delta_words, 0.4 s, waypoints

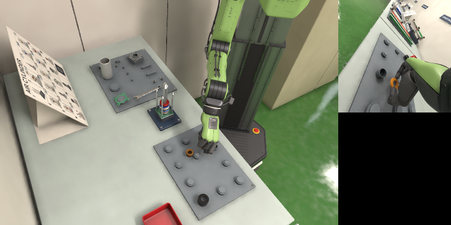R 151 859 553, -32 95 -5, 13 0 -99, 15, tips 17 25 107, 17 67 108, 6 44 67, -10 42 60. Base. Camera 881, 2 77 64, 100 -3 0

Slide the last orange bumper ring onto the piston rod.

R up 98 close 3t500501499i500497499m500500500r500500500
